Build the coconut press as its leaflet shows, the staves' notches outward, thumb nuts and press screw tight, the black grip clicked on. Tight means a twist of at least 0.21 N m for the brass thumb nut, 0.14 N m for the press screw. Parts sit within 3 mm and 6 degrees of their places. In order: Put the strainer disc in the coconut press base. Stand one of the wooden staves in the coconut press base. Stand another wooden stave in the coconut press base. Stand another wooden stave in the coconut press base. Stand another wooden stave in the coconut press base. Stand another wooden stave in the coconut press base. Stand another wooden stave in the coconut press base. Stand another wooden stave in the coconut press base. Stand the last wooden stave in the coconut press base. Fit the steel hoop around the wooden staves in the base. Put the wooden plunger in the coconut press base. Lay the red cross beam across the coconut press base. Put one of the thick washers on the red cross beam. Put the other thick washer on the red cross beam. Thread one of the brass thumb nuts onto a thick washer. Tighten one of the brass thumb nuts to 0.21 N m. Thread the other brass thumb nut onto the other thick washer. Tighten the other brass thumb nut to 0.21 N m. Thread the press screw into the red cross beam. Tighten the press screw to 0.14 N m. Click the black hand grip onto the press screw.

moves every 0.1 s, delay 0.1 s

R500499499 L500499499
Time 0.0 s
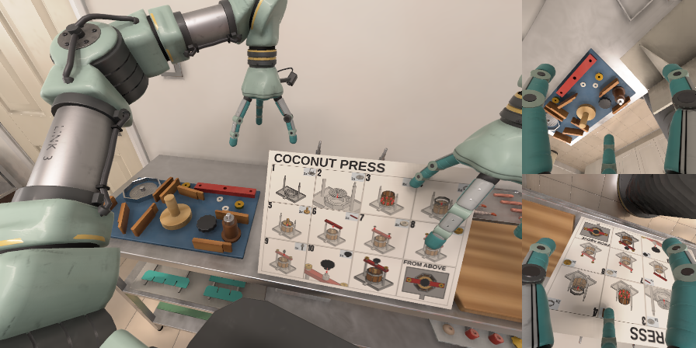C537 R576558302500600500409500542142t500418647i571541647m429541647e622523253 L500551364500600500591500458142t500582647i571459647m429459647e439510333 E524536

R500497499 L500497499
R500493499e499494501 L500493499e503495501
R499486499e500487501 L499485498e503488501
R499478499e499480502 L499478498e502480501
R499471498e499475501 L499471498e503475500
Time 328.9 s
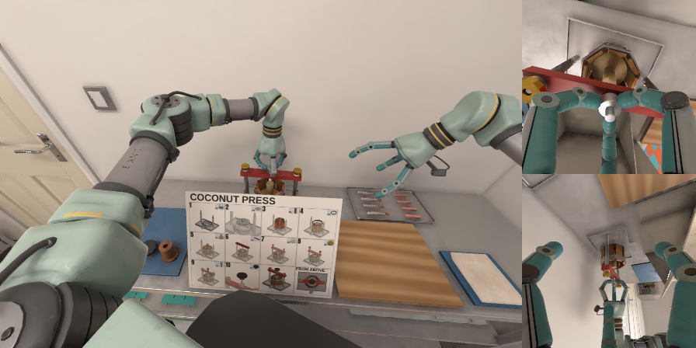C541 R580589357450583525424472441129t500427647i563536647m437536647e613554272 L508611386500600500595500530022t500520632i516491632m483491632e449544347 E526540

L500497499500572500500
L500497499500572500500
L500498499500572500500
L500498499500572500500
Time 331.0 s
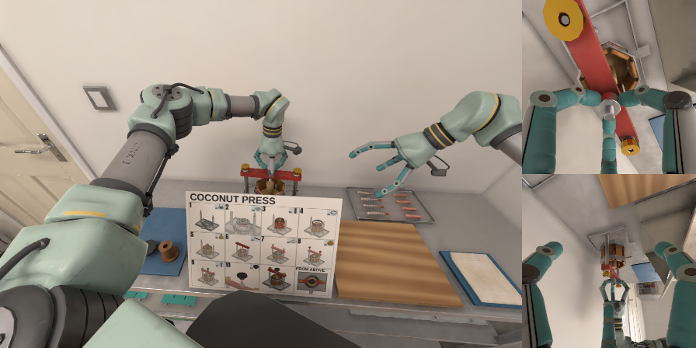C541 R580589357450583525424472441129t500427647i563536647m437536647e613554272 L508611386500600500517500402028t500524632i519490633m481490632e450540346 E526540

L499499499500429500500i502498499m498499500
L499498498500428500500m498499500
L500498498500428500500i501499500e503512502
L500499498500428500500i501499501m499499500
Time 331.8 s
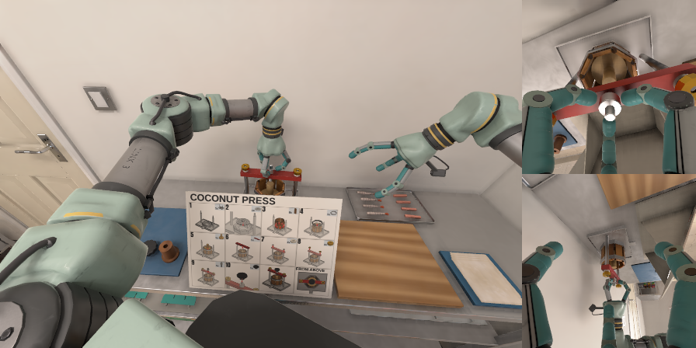C541 R580589357450583525424472441129t500427647i563536647m437536647e613554272 L508612386500600499595500531034t500525633i522487633m478487633e449545347 E526540

L500498498500429501500
L501498498500428501500
L501499498500428500500
L501498498501428500500
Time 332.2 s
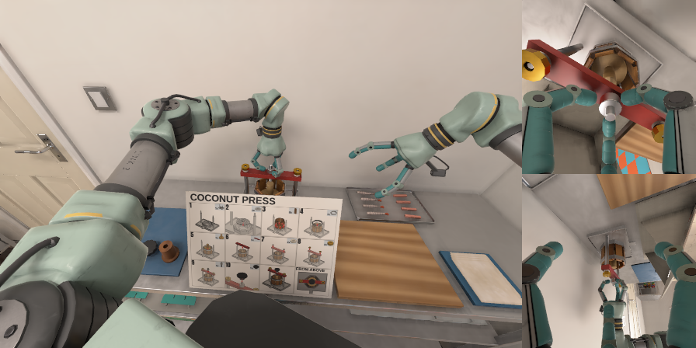C541 R580589357450583525424472441129t500427647i563536647m437536647e613554272 L509612386500600499538501592034t500525633i522487633m478487633e449548347 E526540

L500499498501428500500
L500499498500428500500
L500499498500428500500
L500499499500429500500
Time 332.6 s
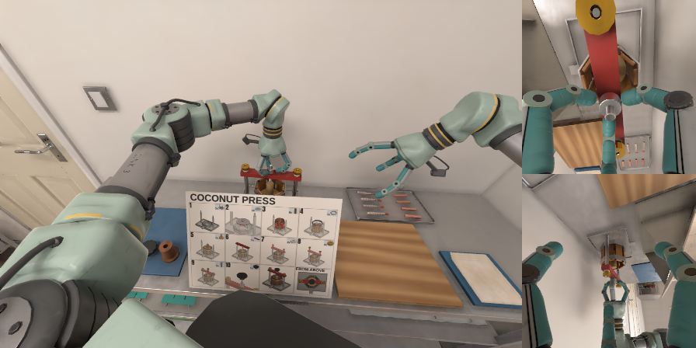C541 R580589357450583525424472441129t500427647i563536647m437536647e613554272 L509612386500600500445500584034t500525633i522487633m478487633e448550347 E526540

L500499499500429500500
L500499499500429500500
L501498499500428500500
L501498499500428500500
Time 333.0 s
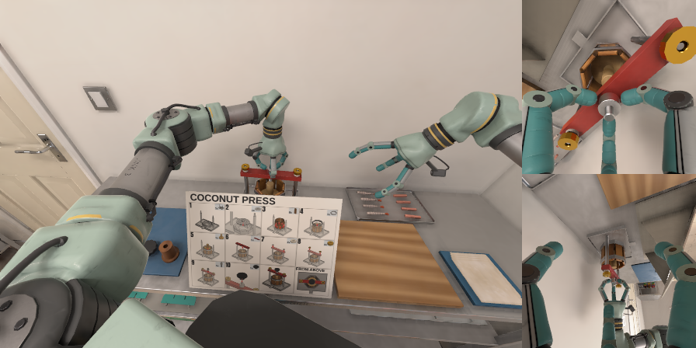C541 R580589357450583525424472441129t500427647i563536647m437536647e613554272 L509612386500600500403500524034t500525633i522487633m478487633e449554347 E526540

L500498499500430500500
L499499499500437500500
L499499499500447500500
L499499499500466500500
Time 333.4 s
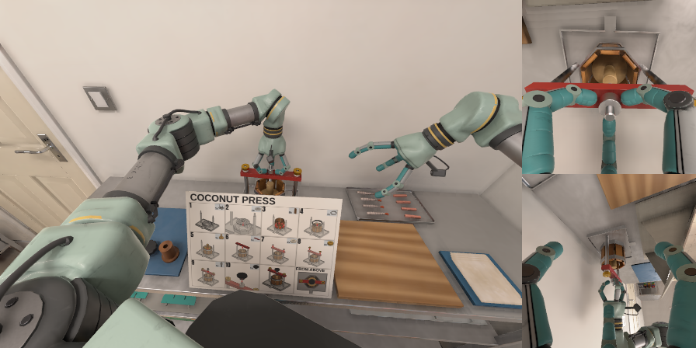C541 R580589357450583525424472441129t500427647i563536647m437536647e613554272 L509611386500600500416500446034t500525633i522487633m478487633e449557348 E526540

hold
hold
hold
hold
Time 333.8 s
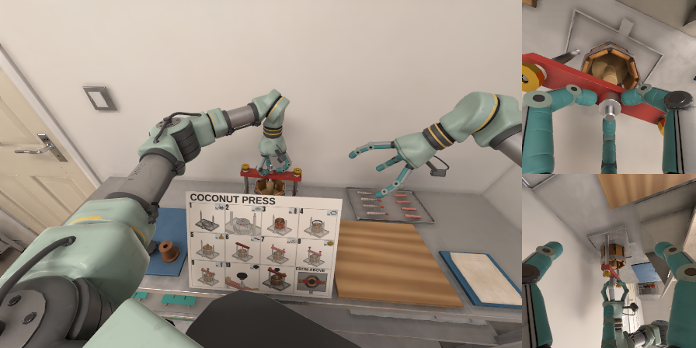C541 R580589357450583525424472441129t500427647i563536647m437536647e613554272 L509612386500600500430500429034t500525633i522487633m478487633e449557348 E526540

L500498498500501500500t500495500i496503500m504502500
L500498498500504500500
L500498498500516500500t500495500i495503500m504502500
L500498498500531500500t500501500i495502500m504502500
L500498498501549500500i496502500m504503500
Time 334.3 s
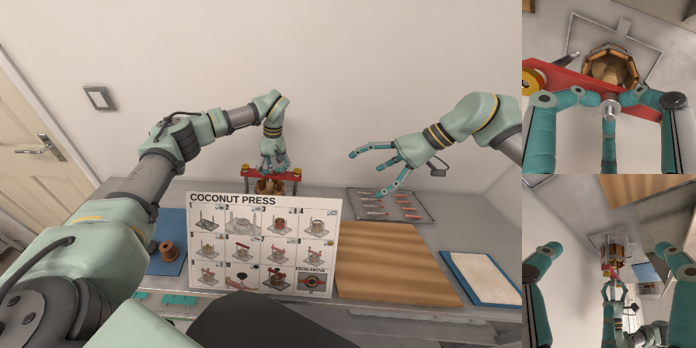C541 R580589357450583525424472441129t500427647i563536647m437536647e613554272 L509611386500600500415500447025t500522633i517490633m482490633e449557348 E526540

L500499498501562500500t500499498i498502498m502501498
L499499497500569500500t500494496i495504495m505503496
L499499497500571500500t500492496i491506493m509504494
L499498498500572500500m509505494
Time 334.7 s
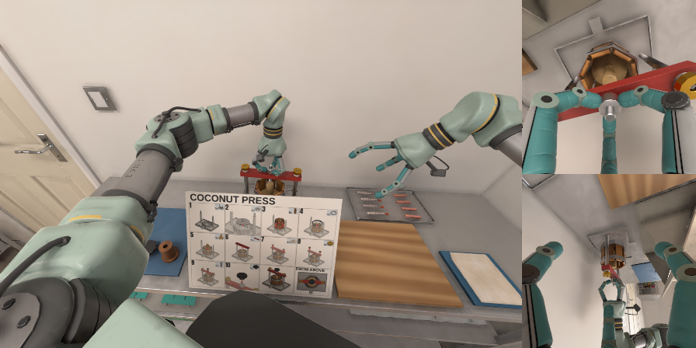C541 R580589357450583525424472441129t500427647i563536647m437536647e613554272 L509612386500600500401500515022t500520632i515490632m483491632e449553347 E526540

L499498498500572500500
L499498498500572500500
L499498498500572500500
L499498499500572500500
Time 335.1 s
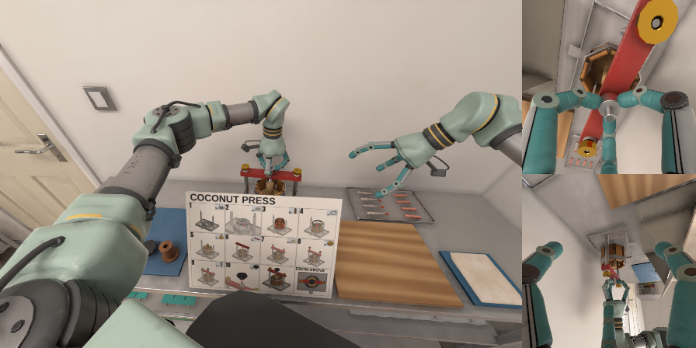C541 R580589357450583525424472441129t500427647i563536647m437536647e613554272 L509612386500600500447500585022t500520632i515490632m483491632e449550347 E526540

L499498499500572500500
L499498499500572500500
L499498499500572500500
L499498499500572500500
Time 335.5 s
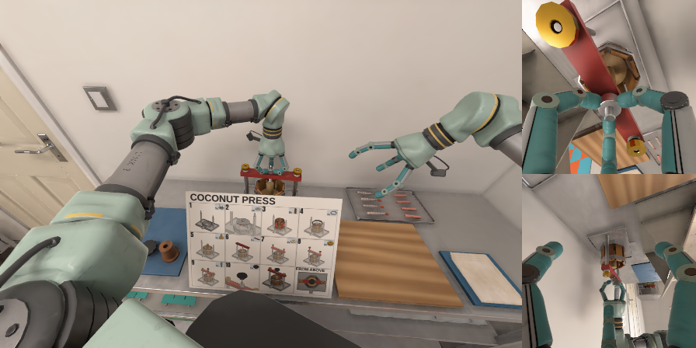C541 R580589357450583525424472441129t500427647i563536647m437536647e613554272 L509612386500600500530500595022t500520632i515490632m483491632e449547347 E526540

L500498499500571500500
L499498499500572500500
L499498498500572500500
L499498499500572500500
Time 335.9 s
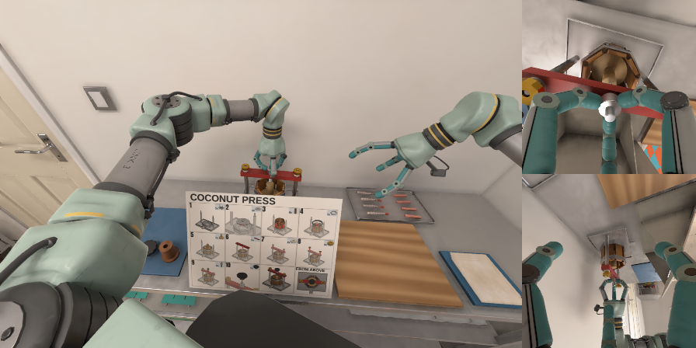C541 R580589357450583525424472441129t500427647i563536647m437536647e613554272 L508612386500600500592500539022t500520632i515490632m483491632e450544347 E526540

L500498498500572500500
L500498498500572500500i492505495m509504495
L500498498500572500500
L500498499500572500500
